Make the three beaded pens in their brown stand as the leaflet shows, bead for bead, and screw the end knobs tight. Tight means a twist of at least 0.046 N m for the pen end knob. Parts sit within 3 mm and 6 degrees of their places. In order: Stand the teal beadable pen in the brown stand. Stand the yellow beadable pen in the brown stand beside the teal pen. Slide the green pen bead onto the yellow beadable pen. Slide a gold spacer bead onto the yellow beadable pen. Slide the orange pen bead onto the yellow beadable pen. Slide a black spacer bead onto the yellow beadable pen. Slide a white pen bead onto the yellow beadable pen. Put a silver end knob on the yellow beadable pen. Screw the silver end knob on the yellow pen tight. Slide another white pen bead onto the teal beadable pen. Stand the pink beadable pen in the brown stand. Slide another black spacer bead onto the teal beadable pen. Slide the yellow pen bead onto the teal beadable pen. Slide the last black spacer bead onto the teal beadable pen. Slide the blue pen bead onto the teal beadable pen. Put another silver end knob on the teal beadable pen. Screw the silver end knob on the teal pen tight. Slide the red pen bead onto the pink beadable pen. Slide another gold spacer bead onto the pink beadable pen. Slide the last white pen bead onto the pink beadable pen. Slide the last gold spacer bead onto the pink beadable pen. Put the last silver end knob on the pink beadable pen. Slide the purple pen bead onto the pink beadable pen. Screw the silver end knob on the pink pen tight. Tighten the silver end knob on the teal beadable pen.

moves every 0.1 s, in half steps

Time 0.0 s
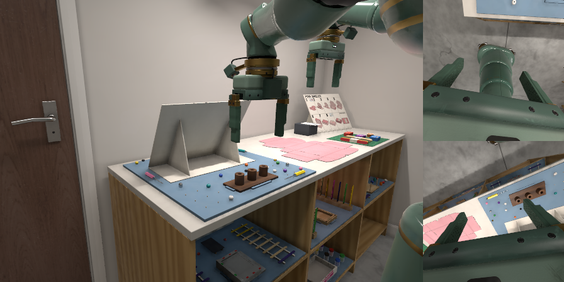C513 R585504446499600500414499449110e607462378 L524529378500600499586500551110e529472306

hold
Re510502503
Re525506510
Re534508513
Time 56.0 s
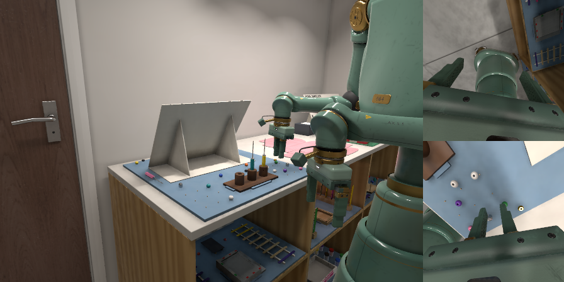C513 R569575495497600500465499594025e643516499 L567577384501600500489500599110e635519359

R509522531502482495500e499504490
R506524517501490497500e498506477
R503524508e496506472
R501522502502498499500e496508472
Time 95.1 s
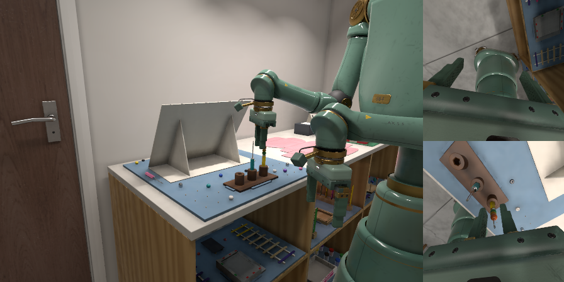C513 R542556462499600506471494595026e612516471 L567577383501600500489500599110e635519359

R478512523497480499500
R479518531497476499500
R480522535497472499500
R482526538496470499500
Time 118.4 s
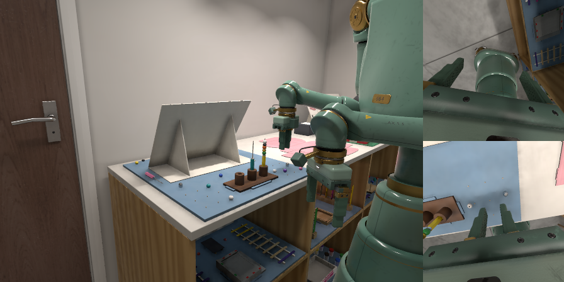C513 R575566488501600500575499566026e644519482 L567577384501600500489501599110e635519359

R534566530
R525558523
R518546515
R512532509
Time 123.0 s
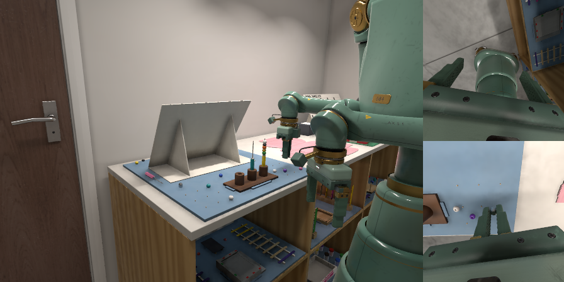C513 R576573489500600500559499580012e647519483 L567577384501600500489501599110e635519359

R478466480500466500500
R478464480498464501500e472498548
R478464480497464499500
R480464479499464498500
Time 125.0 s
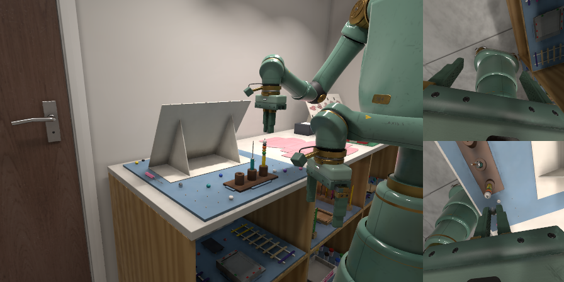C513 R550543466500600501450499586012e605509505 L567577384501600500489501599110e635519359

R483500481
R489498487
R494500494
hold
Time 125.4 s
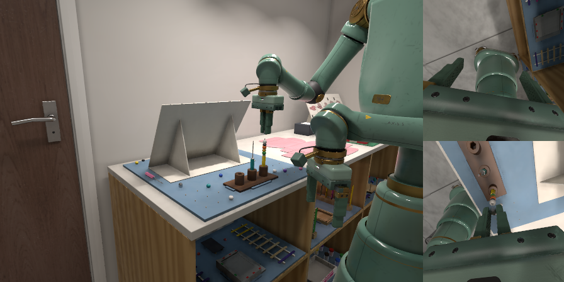C513 R547544462500600501449499586012e602508502 L567577384501600500489501599110e635519359

R500500500498500501500
hold
hold
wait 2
R499502498
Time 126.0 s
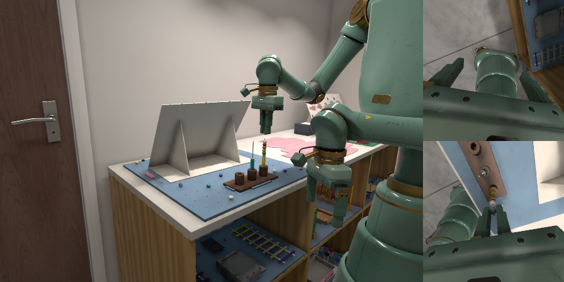C513 R546544462500600500449500586012e602509502 L567577384501600500489501599110e635519359

R499506498
R499506498
R499506498
R500504500
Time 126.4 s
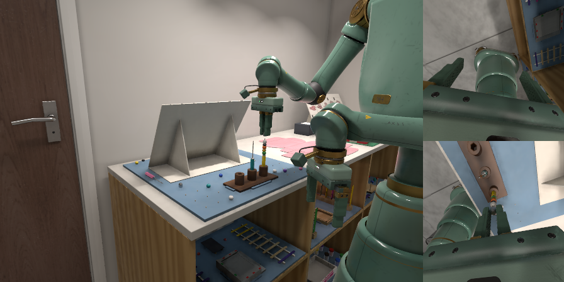C513 R546545462500600500449500586012e603509501 L567577384501600500489501599110e635519359

R500504500
R500504500
R500506500
R501506502e509506490
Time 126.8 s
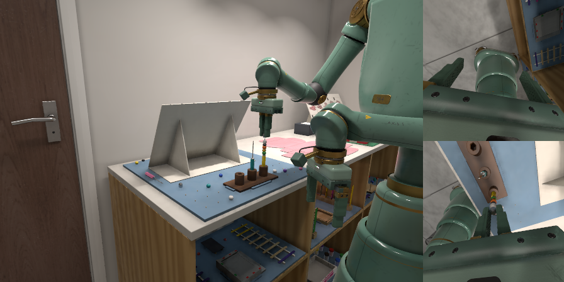C513 R546546462500600500449500586012e603510501 L567577384501600500489500599110e635519359

R503504501
R502502499
R502502499
R500502500
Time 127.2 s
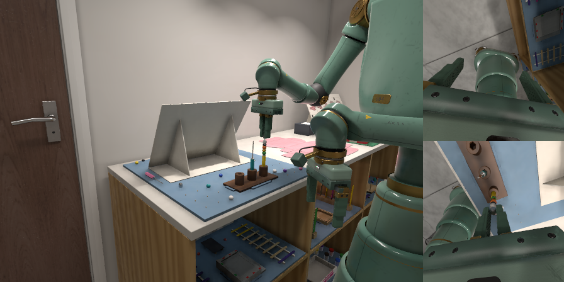C513 R546547462500600500449500586012e605511499 L567577384501600500489501599110e635519359

hold
R500500500
R500502500
hold
hold
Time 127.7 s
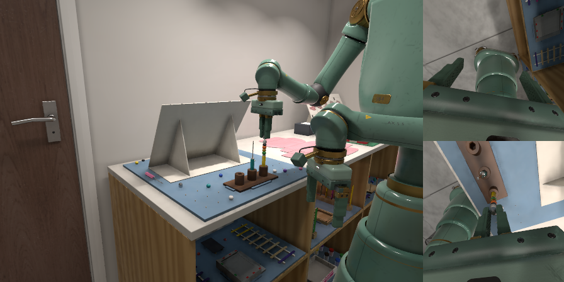C513 R546548462500600500449500586012e605511499 L567577384501600500489501599110e635519359

R500500500
R500502500
hold
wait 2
R502502499
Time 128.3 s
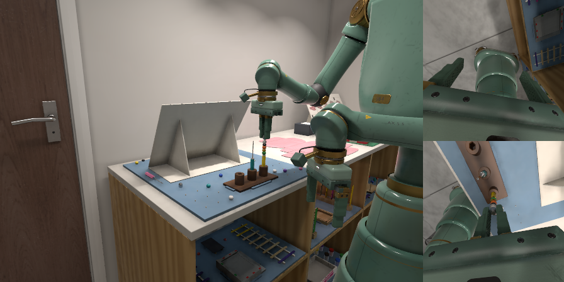C513 R546548462500600500449500586012e605511499 L567577384501600500489501599110e635519359

hold
R500500500
hold
hold
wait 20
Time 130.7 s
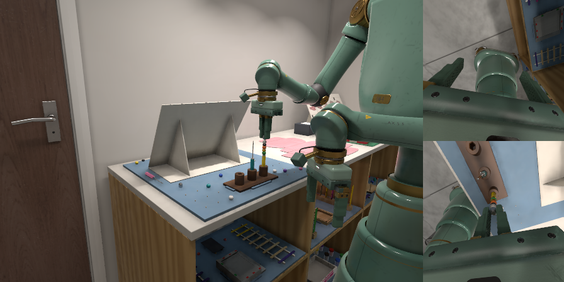C513 R546548462500600500449500586012e605511499 L567577384501600500489501599110e635519359

R502500499500508500500
R502500499500520500500
R500500500500528500500
R500500500500530500500
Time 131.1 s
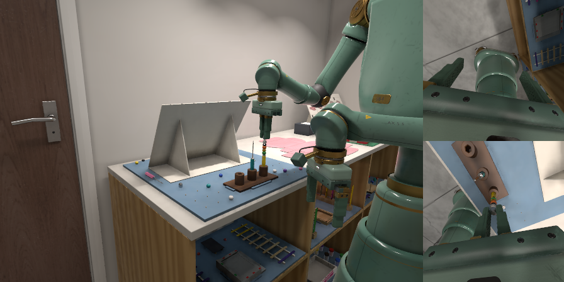C513 R546548462500600500460500592012e606512497 L567577384501600500489501599110e635519359

R500500500500530500500
R500500500500532500500
R500500500500532500500
R502500499500530500500
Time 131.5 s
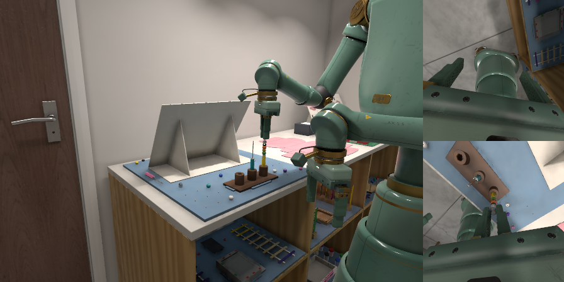C513 R547548462500600500482500598012e607513494 L567577384501600500489501599110e635519359

R502500499500530500500
R500500500500530500500
R500500500500532500500
R500500500500530500500
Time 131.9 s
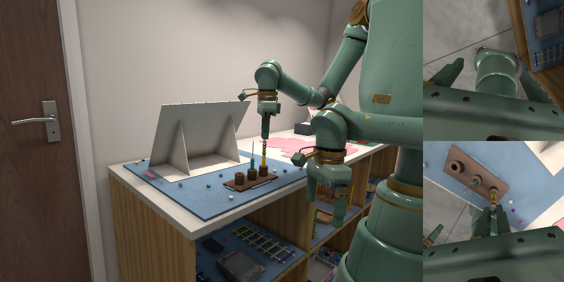C513 R547548462500600500506500600012e608514492 L567577384501600500489501599110e635519359

R500500500500530500500
R500500500502530499500
R500500500502532499500
R502500499500532500500
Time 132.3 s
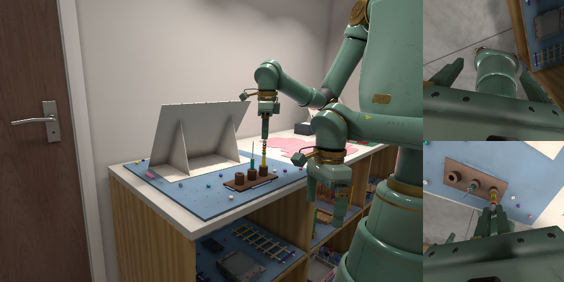C513 R547548462501600501529499596012e609515489 L567577384501600500489501599110e635519359

R502500499500530500500
R500500500500530500500
R500500500500524500500
hold
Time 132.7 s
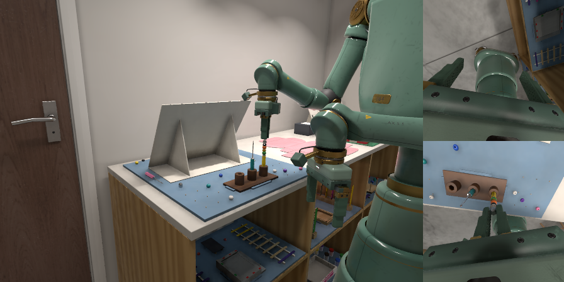C513 R548548461501600500548499588012e610516486 L567577384501600500489501599110e635519359

hold
R500500500500506500500
R500500500500532500500
R502500499500560500500
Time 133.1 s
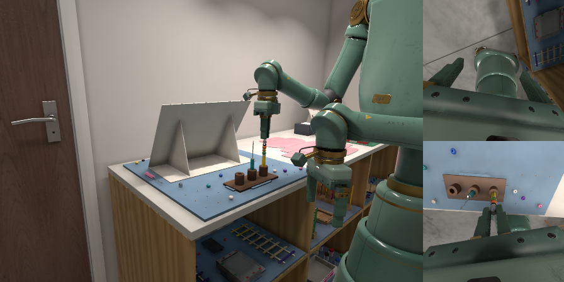C513 R548548461501600500558500582012e611516484 L567577384501600500489501599110e635519359

R501500497500574500500
R499500498500578500500
R502500499500578500500
R502500499500572500500
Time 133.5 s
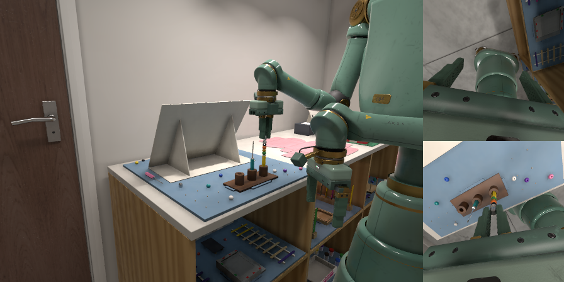C513 R548548460501600499593500538012e613517474 L567577384501600500489501599110e635519359

R502500499502544499497
R500500500502516499500
hold
hold
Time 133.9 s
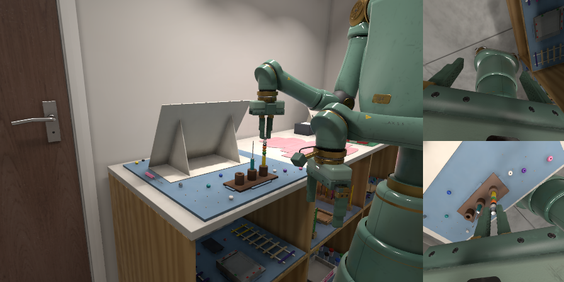C513 R548548460501600499598499518012e614517470 L567577384501600500489500599110e635519359

hold
hold
R500500500500500500509
hold
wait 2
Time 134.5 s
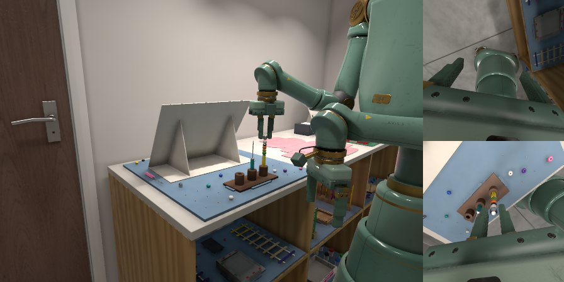C513 R548548460501600500598499518021e614517470 L567577384501600500489501599110e635519359

hold
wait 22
Re495500523
Re488500562
Re481496583
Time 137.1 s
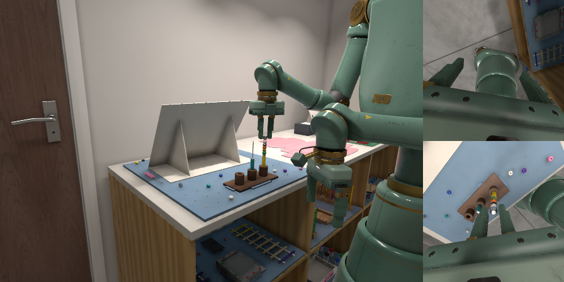C513 R548548460501600500598499518021e613517476 L567577383501600500489500599110e635519359

Re480490581
Re478484576
Re476480570
Re475476566
